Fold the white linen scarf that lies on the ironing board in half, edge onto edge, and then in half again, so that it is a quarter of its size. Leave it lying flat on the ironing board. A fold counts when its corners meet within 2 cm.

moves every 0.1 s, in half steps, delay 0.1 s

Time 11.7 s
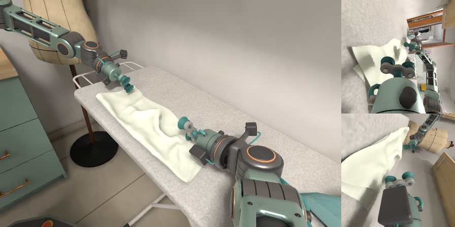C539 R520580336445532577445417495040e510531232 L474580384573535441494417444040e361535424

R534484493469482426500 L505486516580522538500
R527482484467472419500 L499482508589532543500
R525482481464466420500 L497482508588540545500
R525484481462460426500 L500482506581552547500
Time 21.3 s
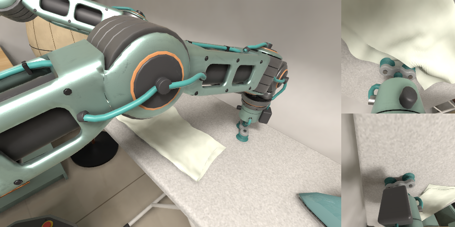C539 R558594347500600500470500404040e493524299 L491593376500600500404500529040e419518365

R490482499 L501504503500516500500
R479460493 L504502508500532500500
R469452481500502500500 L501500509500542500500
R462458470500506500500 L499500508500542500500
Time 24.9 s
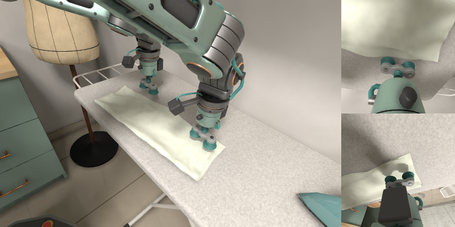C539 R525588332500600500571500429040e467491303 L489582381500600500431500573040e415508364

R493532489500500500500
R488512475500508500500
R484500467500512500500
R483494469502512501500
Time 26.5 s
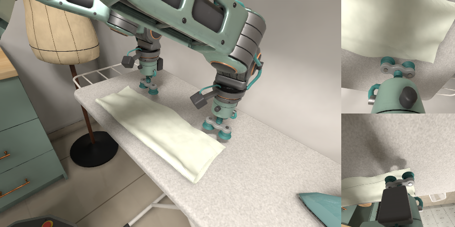C539 R536584338500600500573500432040e475496301 L489582381500600500432500573040e415508364

R491540495501528498500 L497550490500524500500
R492548497501522498500 L497556490500520500500
R501544503500506500500 L499546496500506500500
R523528519500488500500 L506528494500488500500
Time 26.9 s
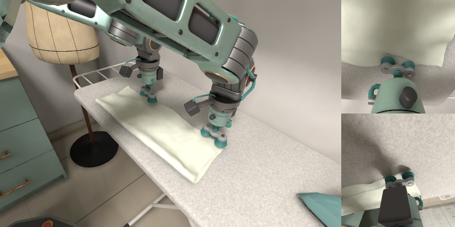C539 R535591337500600500563500423040e476499303 L489592380500600500441500581040e416512365

R545512535500474500500 L512510489500474500500
R556504547500466500500 L513504486500468500500
R556504551500464500500 L510504489500464500500
R548506557501462498500 L506504494500462500500
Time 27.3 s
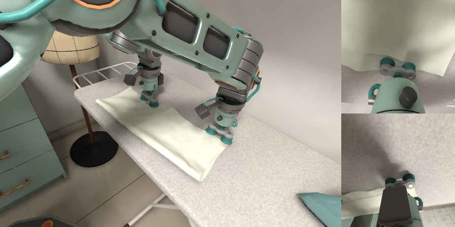C539 R543593345500600500576500435040e484511303 L490594377500600500428500569040e418515364

R539504564503462497500 L499504497500462500500
R526504570505464498500 L494502498500464500500
R516504569506468496500 L492502499500468500500
R509504548503480497500 L494502500500480500500
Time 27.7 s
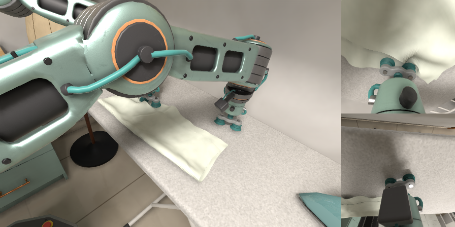C539 R550593357501600503590500457040e491527304 L490594377500600500413500549040e418515365

R503504522503492499500
hold
hold
L500504500
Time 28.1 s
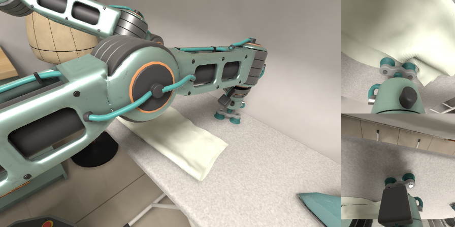C539 R551594361502600505593500462040e491530304 L490593377500600501410500543040e418515365

hold
hold
R494480494 L502502501497516501500
R487460483 L505502504499532502500
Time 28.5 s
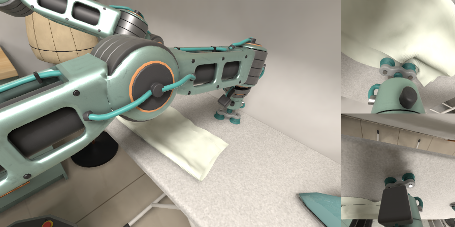C539 R551593361502600505593500462040e491528304 L490594377500600500410500544040e418515365

R478454471 L504502506500540500500
R473460463499504502500 L502502505501540498500
R467472455497512501500 L499502510500538500500
R465480448495518502500 L494502513500534500500
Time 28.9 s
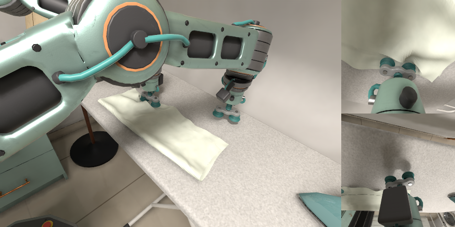C539 R546585355502600504592500460040e484512304 L491594378500600500425500567040e418515365

R463486443495524502500 L491502514500528500500
R462490445494526504500 L488498515500522500500
R467496455497522503500 L491480514500508500500
R476500466497518501500 L494458513500494500500
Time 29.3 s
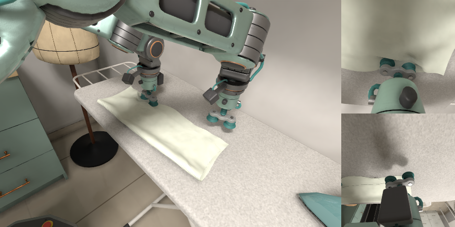C539 R538583344501600501584500446040e476499303 L489593380500600500439500579040e416512366

R478500471499518502500 L496446511500486500500
R479498474499516502500e480482502 L497446509500486500500
R487498483500510500500 L498466506
L499486504
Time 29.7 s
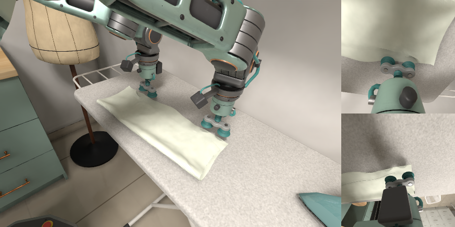C539 R534583338500600501577500437040e472495303 L488583382500600500432500574040e414507365

R500502500
hold
hold
hold
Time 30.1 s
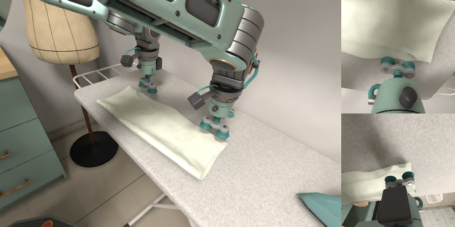C539 R534583338501600500577500436040e472495303 L488582383500600500432500574040e414507365

R463514479499504502500
R433532460499506502500
R444544466
R477548488
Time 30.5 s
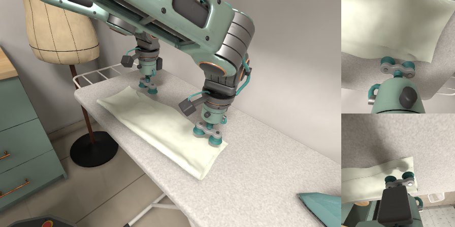C539 R526587332500600500575500434040e465492305 L488582383500600500432500574040e414507365

R502536513499494502500
R513516530499486502500
R513502536500482500500
R510500537501482498500
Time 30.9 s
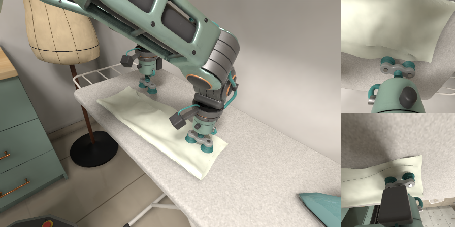C539 R526593336499600500579501439040e468497307 L488582383500600500432500574040e414507365

R510500539500482500500
R513496536500484500500
R511472518500498500500
R506448500500516500500
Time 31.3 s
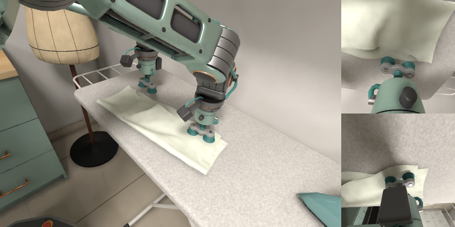C539 R528592343499600500586500448040e470499308 L488582383500600500432500574040e414507365

R508452484500548500500
R512474470500578500500
R518492466500592500500
R518496466500594500500
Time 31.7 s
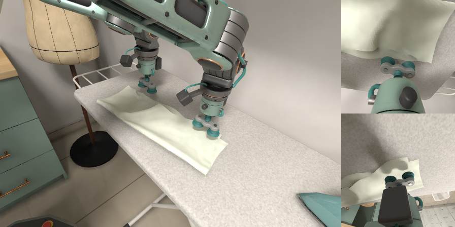C539 R530584339499600500558500419040e471493301 L488582383500600500432500574040e414507365

R516498467500594500500
R516496465500594500500
R516498465498592499500
R516500465498592499500
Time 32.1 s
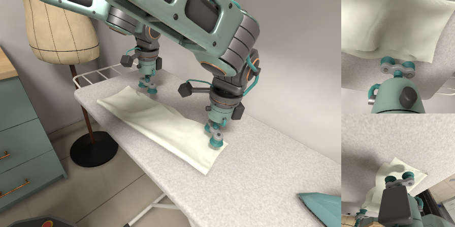C539 R534583332499600500495500400040e475490294 L488582383500600500432500574040e414507365

R516500465500594500500
R517500468501588498500 L500500500
R509500480500556500500
hold
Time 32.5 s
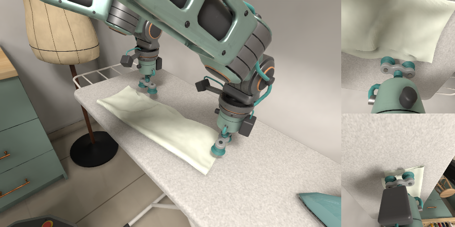C539 R537584325500600500436500423040e479489287 L488582382500600500432500574040e414507365

hold
hold
hold
R499522508499482497500e498514523 L501500498500498500500
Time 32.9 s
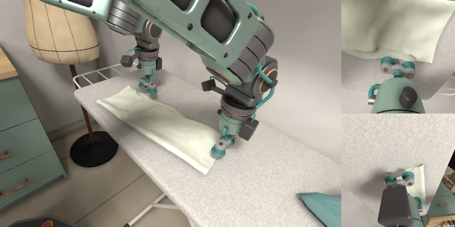C539 R537583325499600500434500425040e479489287 L488582383500600500432500574040e414507365

R498544518499468497500e500526536
R499552516501474498500e507530530 L501502503498498499500
R502542507
R500524500500496500500
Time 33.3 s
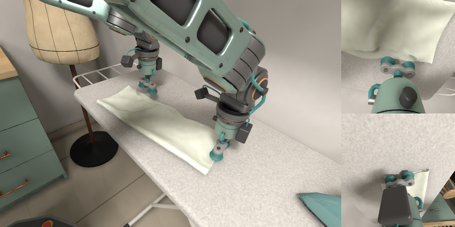C539 R537592328500600500446500416040e480494293 L488583383500600499431501573040e414508366

R501508503 L499498497
R508504513500494500500 L497500501500494500500
R515504524500490500500 L497500508500488500500
R524502536500484500500 L495500507500482500500
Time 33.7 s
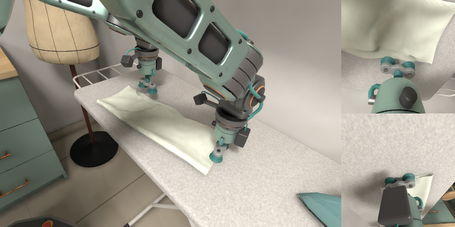C539 R538593329500600500449500414040e481497294 L488582383500600500429501571040e414508366

R527502543500478500500 L492500506500478500500
R529502550500476500500 L490500505500478500500
R527502552498476499500 L489500507500478500500
R526504553498476499500 L487500506499476502500
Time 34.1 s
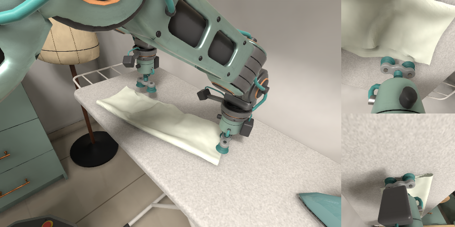C539 R544593338500600500462500407040e484505298 L486582384501600500420501559040e413507368

R523504555500476500500 L488502504499476502500
R521504556500476500500 L489502502500478500500
R518502557500476500500 L489500502500478500500
R516502558500476500500 L488500504500476500500
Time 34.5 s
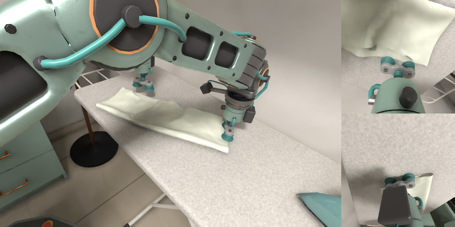C539 R548593349500600500479500402040e488516302 L484583385500600500411500545040e411506371

R513504555500478500500 L489500502500478500500
R507504534500486500500 L493500502500486500500
hold
R499502502
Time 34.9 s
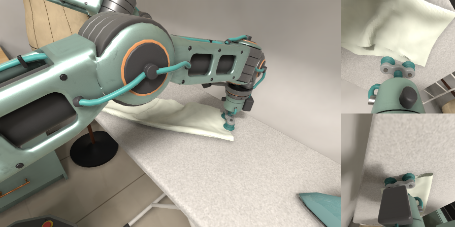C539 R550593358500600500491500400040e489525305 L482583385500600500406500533040e410505372

hold
hold
hold
hold
L501502503
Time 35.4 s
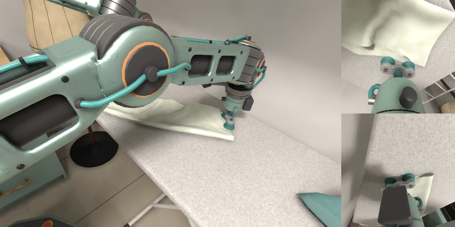C539 R550593358500600500491500400040e489525305 L482582385500600500406500533040e410505372

hold
hold
hold
hold
L520510492499504502500
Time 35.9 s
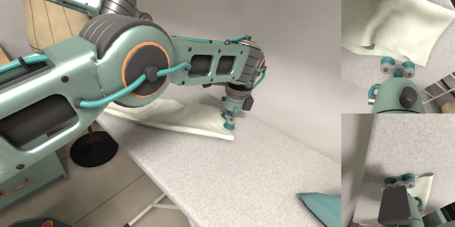C539 R550593358500600500491500400040e489525305 L482583385500600500406500533040e410505372

L539522486499508502500
L542534483
L532538488501504498500
L517542493
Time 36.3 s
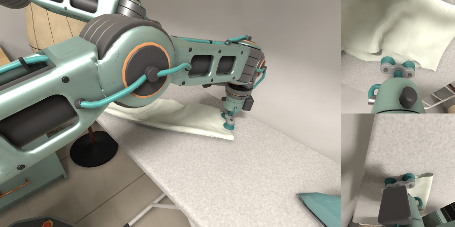C539 R550594358500600500491500400040e489525305 L489589382500600500407500537040e417514366

L504540499
L499526502
R502504501500500500500
R499502502 L492504504500494500500
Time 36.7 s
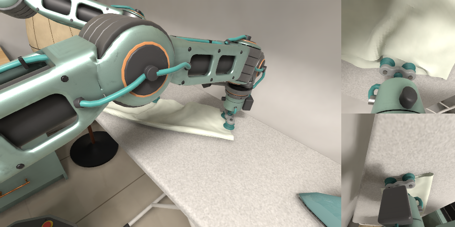C539 R550593358500600500491500400040e489525305 L490594382500600500407500537040e418517367

R496502505500498500500 L484502505500488500500
R494502506 L479502505499484502500
R492502510500496500500 L477502507500482500500e490494524
R485504525498490499500 L466504507500472500500
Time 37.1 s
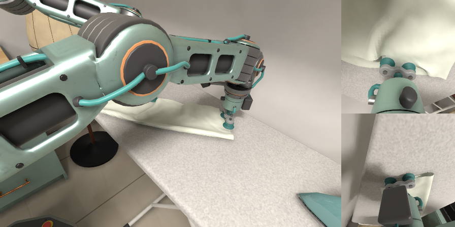C539 R549593359501600500493500400040e489525305 L486594383500600500404500528040e416515371

R476504540498484499500 L451502508500464500500
R463502546498480499500 L439502504500464500500
R455502546500478500500 L436502497500468500500
R450502542500476500500 L436502489499474502500
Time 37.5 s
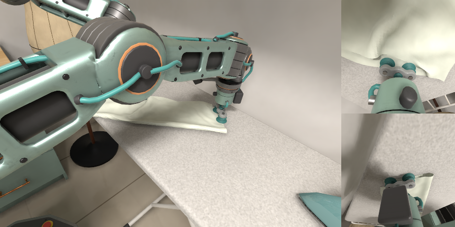C539 R543593367501600500506500400040e485526309 L475594383500600500400500504040e407510382

R451502538499478502500 L438502483499478502500
R449504537499478502500 L441502482500478500500
R448504539499476502500 L441502480500476500500
R448502539500474500500 L443502480499476502500
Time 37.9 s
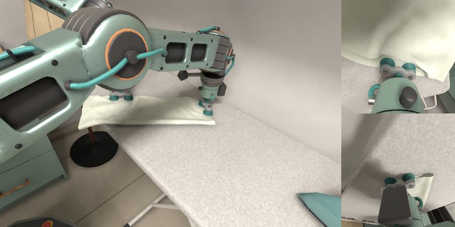C539 R533594375500600500522500402040e480524314 L463594380500600501401500488040e399506390

R448504539500474500500 L446502479499474502500
R450504540500474500500 L450502479498474499500
R450502542500474500500 L455502478498474499500
R450502542500474500500 L457502477499474502500
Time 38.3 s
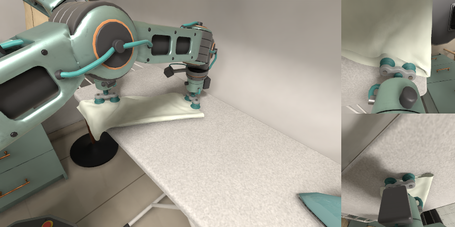C539 R523594383501600500540500408040e475524318 L453594375501600500405501470040e393505396

R450504542500474500500 L461502478499474502500
R451504542500472500500 L465502479500474500500
R453504545501472498500 L467504480500472500500
R452504547501472496500 L470502481499472502500
